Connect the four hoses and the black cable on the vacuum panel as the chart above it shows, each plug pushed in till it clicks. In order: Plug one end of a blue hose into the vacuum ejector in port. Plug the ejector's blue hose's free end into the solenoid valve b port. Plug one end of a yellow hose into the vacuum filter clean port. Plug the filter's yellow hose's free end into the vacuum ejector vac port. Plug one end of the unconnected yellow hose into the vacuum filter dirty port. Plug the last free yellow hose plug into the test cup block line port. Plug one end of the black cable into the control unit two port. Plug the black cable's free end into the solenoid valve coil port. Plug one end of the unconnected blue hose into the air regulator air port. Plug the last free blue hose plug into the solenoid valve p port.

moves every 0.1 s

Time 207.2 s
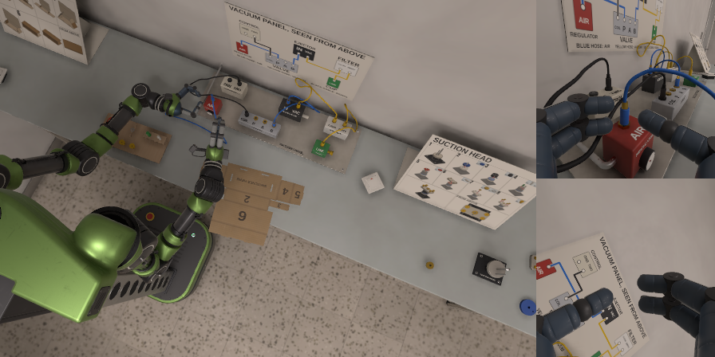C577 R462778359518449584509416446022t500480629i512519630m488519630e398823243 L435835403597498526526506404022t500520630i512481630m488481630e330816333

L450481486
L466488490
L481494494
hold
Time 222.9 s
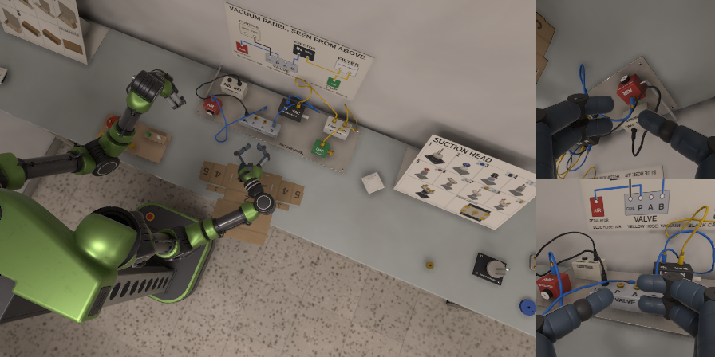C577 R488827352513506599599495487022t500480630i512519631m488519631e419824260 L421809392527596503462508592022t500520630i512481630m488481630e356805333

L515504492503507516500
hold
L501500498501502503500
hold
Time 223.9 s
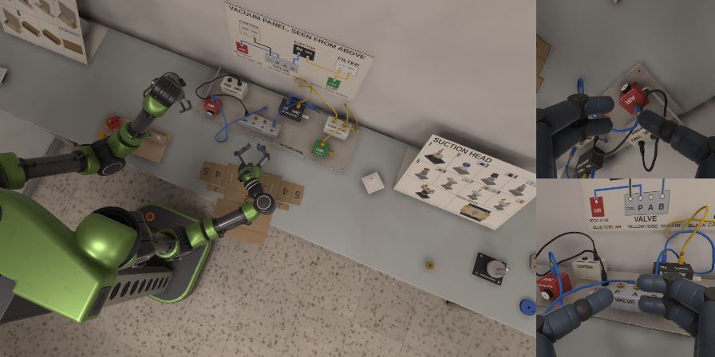C577 R488827352513506599599495488022t500480630i512519631m488519631e419824260 L425811390513599504467500594022t500520630i512481630m488481630e361802332

hold
hold
L498500500
hold
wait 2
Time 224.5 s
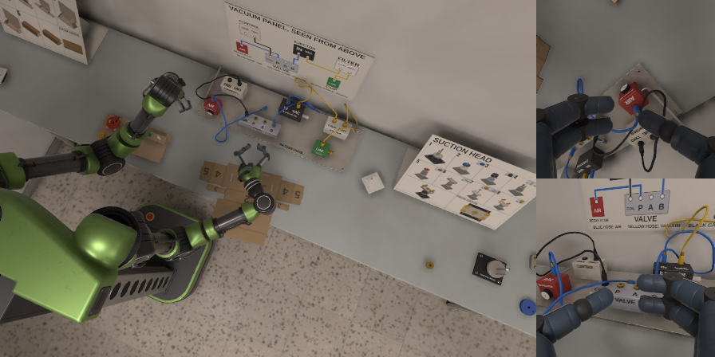C577 R488827352513506599599495488022t500480630i512519631m488519631e419824260 L424811390513599504467500594022t500520630i512481630m488481630e361802332

B500498500
B500491500
B500479500
B500466500
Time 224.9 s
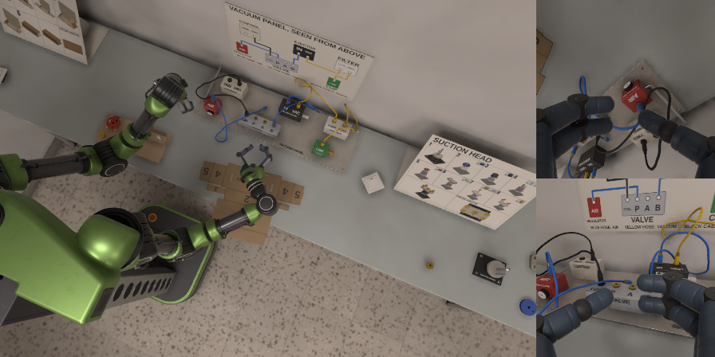C577 R492827351513507599599495488022t500480630i512519631m488519631e423824259 L428811389514599504467501594022t500520630i512481630m488481630e365802330

B500456500
B500448500
B500445501
B500445501
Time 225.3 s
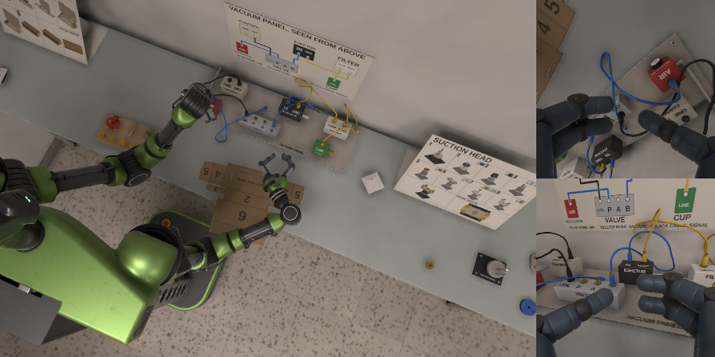C577 R511827343513506599599495488022t500480630i512519631m488519631e442824251 L447811381513599504467500594022t500520630i512481630m488481630e384802322

B499450500
B499457500
B500468500
B500480500
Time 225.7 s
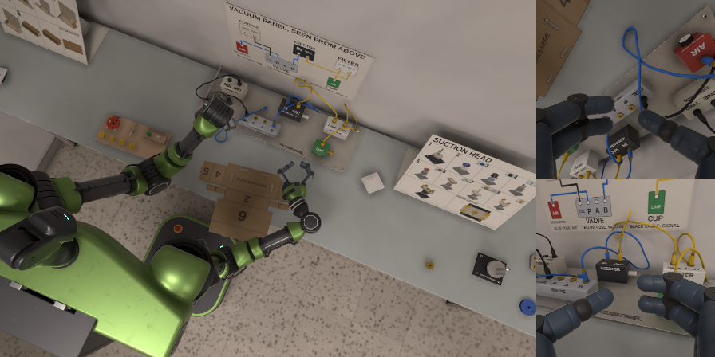C577 R529827335512506599599496488022t500480630i512519631m488519631e459824243 L466811373513599504467500594022t500520630i512481630m488481630e401802315

hold
hold
hold
hold
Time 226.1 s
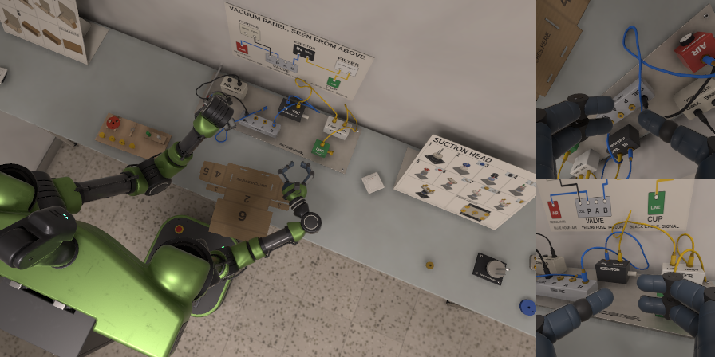C577 R528827335513507599599495488022t500480630i512519631m488519631e460824242 L464811373513599504467501594022t500520630i512481630m488481630e402802314

hold
hold
hold
hold
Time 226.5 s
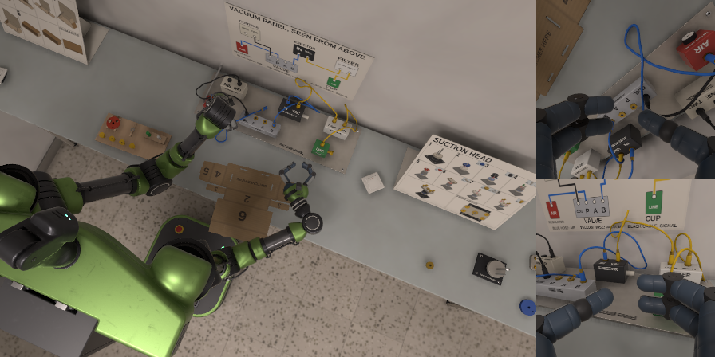C577 R530827335513506599599495488022t500480630i512519631m488519631e461824243 L466811372513599504467500594022t500520630i512481630m488481630e403802314

hold
L500509505499498502500
L504520511498497506500
L507534519496495510500
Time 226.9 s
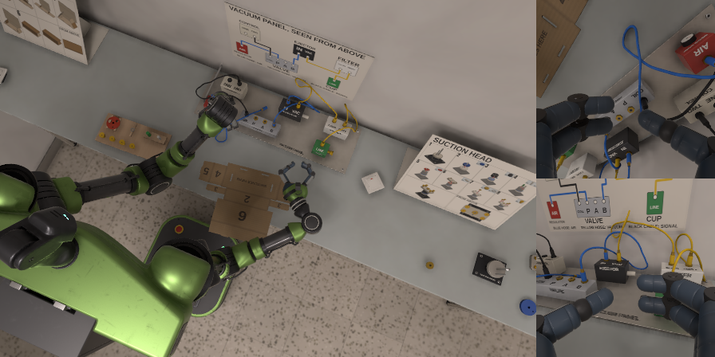C577 R529827335513506599599495488022t500480630i512519631m488519631e461824243 L466814375510599503465500594022t500520630i512481630m488481630e403801315

L509544523495493512500
L508553522494492514500
L506555519495492513500
L504547513496493511500
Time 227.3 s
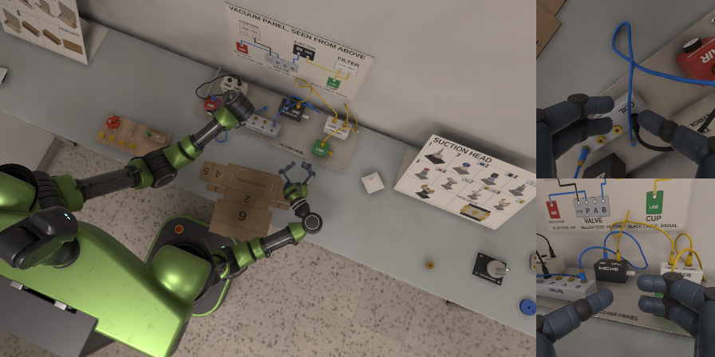C577 R530827335513507599599495488022t500480630i512519631m488519631e461824243 L469831382495600497457501590022t500520630i512481630m488481630e408794320

L502536508497495507500
L501521503
R499499499 L499511501499499502500
hold
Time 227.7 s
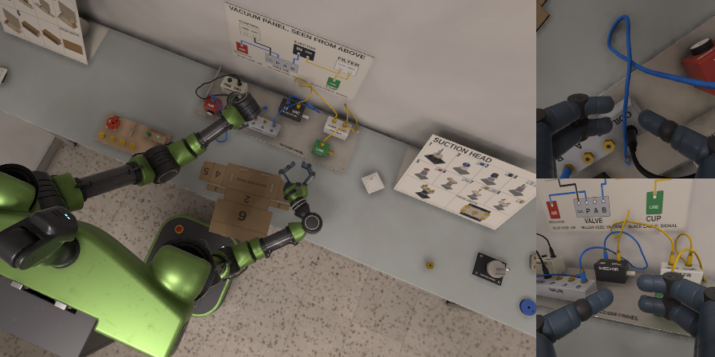C577 R530827335513506599599495488022t500480630i512519631m488519631e461824242 L470838383489599494454500589022t500520630i512481630m488481630e412790322

hold
L499499499
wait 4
L499499499
hold
hold
L500508500
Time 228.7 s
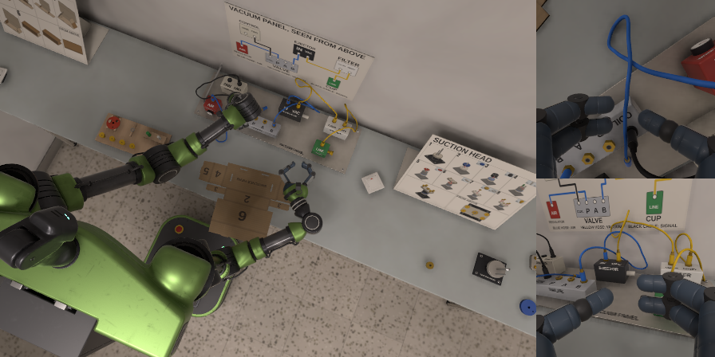C577 R530827335513506599599495488022t500480630i512519631m488519631e461824243 L470838383489599494454500589022t500520630i512481630m488481630e412789322

L500517501
L500523501
L499522501t500496500i500504500m500504500
L499516500501500499500t500495500i500505500m500505500
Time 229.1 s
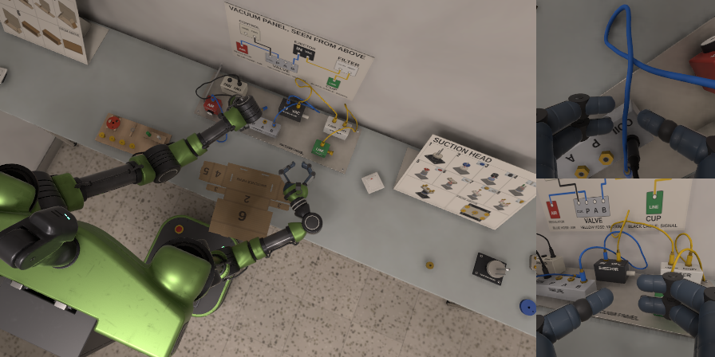C577 R530827335513506599599495488022t500480630i512519631m488519631e461824243 L470845383489599494454500589018t500518630i512483630m488483630e412789322

L498510500t500495500m500505500
Lt500495500i500505500m500505500
Lt500495500i500505500m500505500
L499500499t500495500i500505500m500505500
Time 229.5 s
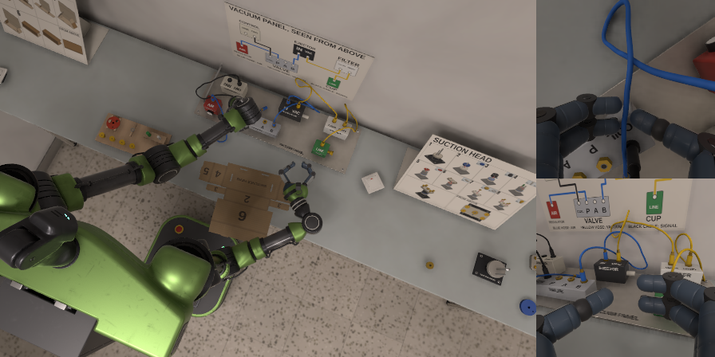C577 R530827335513506599599495488022t500480630i512519631m488519631e461824243 L470847383490599495455500589006t500512630i512489630m488489631e412790322

Lt500495500i500505500m500505500
Lt500495500i500505500m500505500
Lt500495500i500505500m500505500
Lt500499499i500506499m500506499
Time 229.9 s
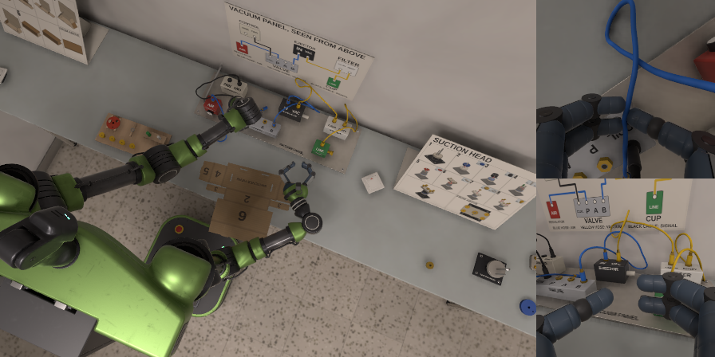C577 R530827335513506599599495488022t500480630i512519631m488519631e461824243 L470847383490599495455500589001t500510631i512492632m488492632e412789322

Li500504499m500504499
Lt500494497i500503498m500503498
Lt500491495i500504497m500504497
Lt500490494i500505496m500505496
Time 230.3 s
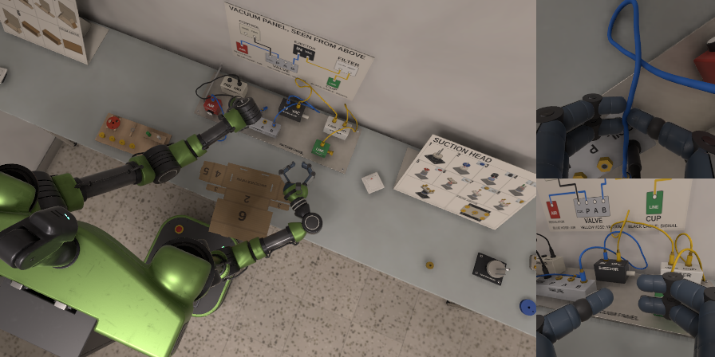C577 R530827335513506599599495488022t500480630i512519631m488519631e461824243 L470847383490599495455500589000t500509631i512492631m488492631e412789322

Lt500495496i500503497m500503497
Lt500501498i500497499m500497499
Lt500506500i500494500m500494500
Lt500507500i500493500m500494500
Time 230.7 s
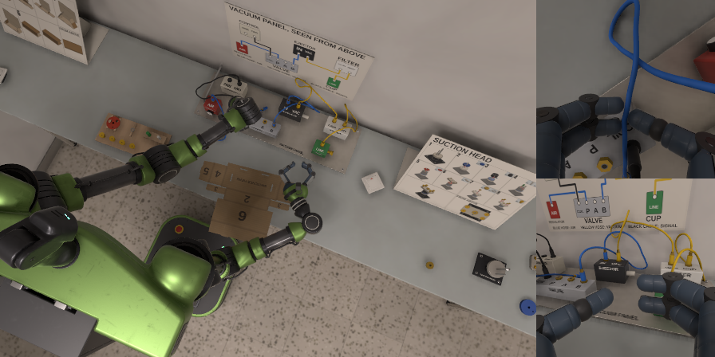C577 R530827335513506599599495488022t500480630i512519631m488519631e461824243 L470847383490599495455500589007t500512629i512489630m488489630e412789322

Lm500495500
Lt500502500i500498500m500498500
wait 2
L498498499
L498497499t500496500i500504500m500504500
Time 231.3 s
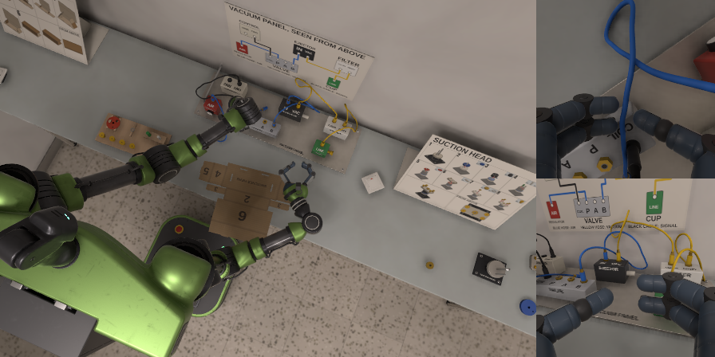C577 R530827335513506599599495488022t500480630i512519631m488519631e461824243 L470847383490599495454500589013t500516630i512485630m488486630e412789322

Lt500495500i500505500m500505500
Lt500495500i500505500m500505500
L499498500t500495500i500505500m500505500
Lt500495500i500505500m500505500
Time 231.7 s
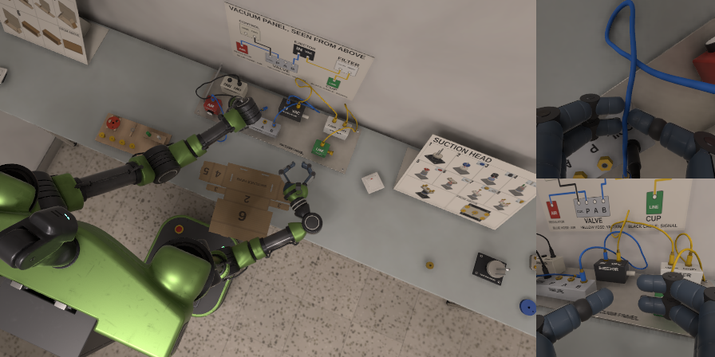C577 R530827335513506599599495488022t500480630i512519631m488519631e461824243 L470846383490599495454500589002t500510630i512491631m488491631e412790322

Lt500495500i500505500m500505500
Lt500499499i500506499m500506499
Li500504499m500504499
Lt500495497i500503498m500503498
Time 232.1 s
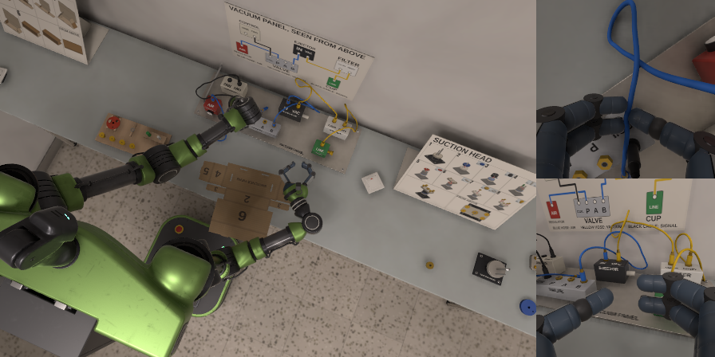C577 R530827335513506599599495488022t500480630i512519631m488519631e461824243 L470846383490599495455500589001t500511631i512493632m488493632e412789322

Lt500492496i500504497m500504497
Lt500490494i500505496m500505496
Lt500491495
L498499499
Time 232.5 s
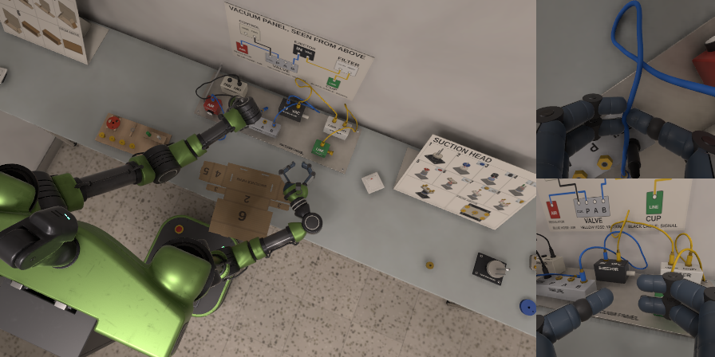C577 R530827335513506599599495488022t500480630i512519631m488519631e461824243 L470846383490599495455500589000t500509630i512492631m488493631e412789322

hold
hold
hold
L500491499500501500500
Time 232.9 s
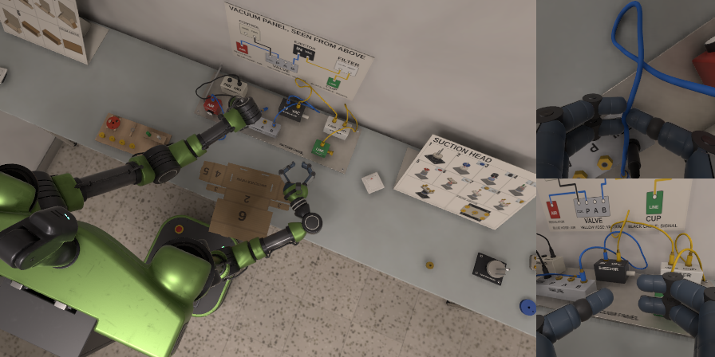C577 R530827335513506599599495488022t500480630i512519631m488519631e461824243 L470846383490599495455500589000t500509630i512492631m488493631e412790322

L502482498500503500500
L504470497500505499500
R497499500500500499500 L504462495500507499500
R490499503500499495500 L503456494500508499500
